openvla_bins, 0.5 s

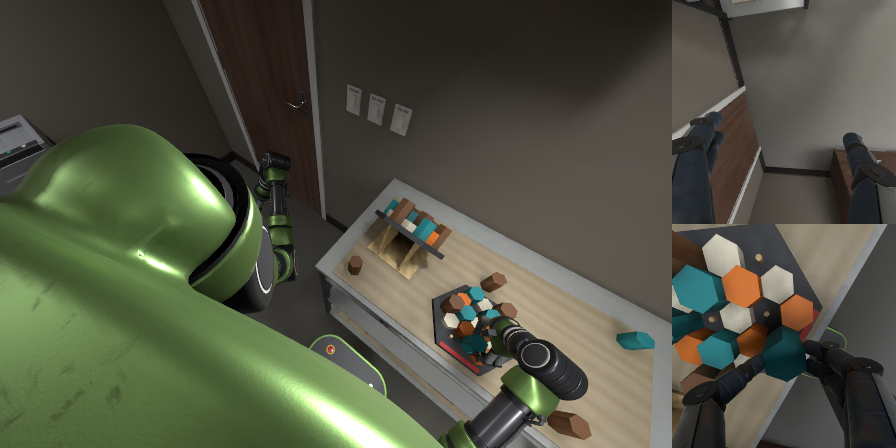R 404 335 646, -1 57 82, -16 81 -56, 38, tips 0 -27 144, 12 28 146, -12 28 146. L -265 -85 963, -6 33 94, -75 61 -26, 126, tips 0 75 145, 12 -74 147, -12 -74 147. Base. Camera 849, 0 -54 -84

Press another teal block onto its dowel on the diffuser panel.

129 142 149 128 128 128 47 128 128 128 128 128 128 128 128 128 128 128 128 128 128 128 255 128 128 128 128 128 128 128 128 128 128 128 128
